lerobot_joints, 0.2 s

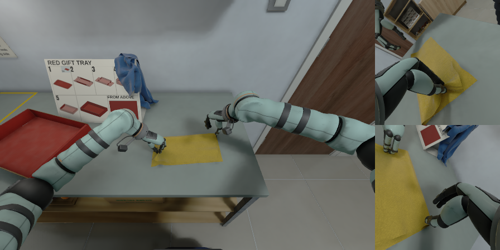R joints 75 55 -65 101 82 -63 44, 566 -102 874, 0 0 -100, 77 63 0, 30, tips 12 18 105, 17 61 105, 4 60 105. L joints 49 41 -34 92 107 -88 -19, 508 119 801, -1 -1 -100, -8 100 0, 0, tips 11 -30 106, 14 -42 105, 1 -41 107. Torso joints 196. Base. Head 0 36. Camera 178 0 1315, 68 0 -73, 0 -100 0
{"right_j1.pos": 75.3, "right_j2.pos": 55.1, "right_j3.pos": -64.7, "right_j4.pos": 101.1, "right_j5.pos": 81.6, "right_j6.pos": -62.6, "right_j7.pos": 44.0, "right_grip.pos": 37, "right_thumb_x.pos": 12.4, "right_thumb_y.pos": 17.7, "right_thumb_z.pos": 104.9, "right_index_x.pos": 17.4, "right_index_y.pos": 60.6, "right_index_z.pos": 105.5, "right_middle_x.pos": 3.8, "right_middle_y.pos": 60.3, "right_middle_z.pos": 105.4, "left_j1.pos": 49.3, "left_j2.pos": 40.8, "left_j3.pos": -34.3, "left_j4.pos": 91.7, "left_j5.pos": 106.8, "left_j6.pos": -88.0, "left_j7.pos": -19.5, "left_grip.pos": 0, "left_thumb_x.pos": 11.0, "left_thumb_y.pos": -30.3, "left_thumb_z.pos": 105.9, "left_index_x.pos": 14.2, "left_index_y.pos": -42.1, "left_index_z.pos": 105.2, "left_middle_x.pos": 1.5, "left_middle_y.pos": -40.6, "left_middle_z.pos": 106.6, "t1.pos": 195.7, "forward.pos": 0.0, "left.pos": 0.0, "turn_left.pos": 0.0, "pan.pos": 0.1, "tilt.pos": 36.1}

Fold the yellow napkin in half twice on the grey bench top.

{"right_j1.pos": 75.3, "right_j2.pos": 55.1, "right_j3.pos": -64.7, "right_j4.pos": 101.1, "right_j5.pos": 81.6, "right_j6.pos": -62.6, "right_j7.pos": 44.1, "right_grip.pos": 38, "right_thumb_x.pos": 12.2, "right_thumb_y.pos": 17.1, "right_thumb_z.pos": 104.2, "right_index_x.pos": 17.2, "right_index_y.pos": 61.4, "right_index_z.pos": 105.6, "right_middle_x.pos": 3.8, "right_middle_y.pos": 60.4, "right_middle_z.pos": 105.5, "left_j1.pos": 49.0, "left_j2.pos": 41.1, "left_j3.pos": -34.3, "left_j4.pos": 92.5, "left_j5.pos": 106.8, "left_j6.pos": -88.0, "left_j7.pos": -19.2, "left_grip.pos": 0, "left_thumb_x.pos": 14.5, "left_thumb_y.pos": -54.0, "left_thumb_z.pos": 97.0, "left_index_x.pos": 16.1, "left_index_y.pos": -30.0, "left_index_z.pos": 100.7, "left_middle_x.pos": 4.0, "left_middle_y.pos": -32.3, "left_middle_z.pos": 101.8, "t1.pos": 195.7, "forward.pos": 0.0, "left.pos": -0.2, "turn_left.pos": 0.0, "pan.pos": 0.2, "tilt.pos": 36.2}
